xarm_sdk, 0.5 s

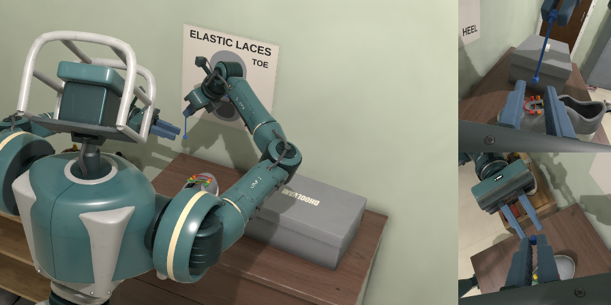R 573 66 273, 16 59 -79, 97 -26 0, 8. L 573 115 187, 9 -98 -15, -100 -9 0, 24. Base. Camera -767 -612 1113, 78 32 -54, 42 -91 7
right.set_servo_cartesian([572.6, 66.2, 272.7, -180.0, -37.9, 74.9])
right.set_gripper_position(61)
left.set_servo_cartesian([572.5, 114.6, 187.1, 179.3, -81.1, -84.3])
left.set_gripper_position(183)
base.move(0.0, 0.0, 0.0)

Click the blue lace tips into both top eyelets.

right.set_servo_cartesian([572.6, 66.3, 272.7, -180.0, -37.9, 74.9])
right.set_gripper_position(58)
left.set_servo_cartesian([572.6, 114.8, 186.9, 179.1, -81.1, -84.0])
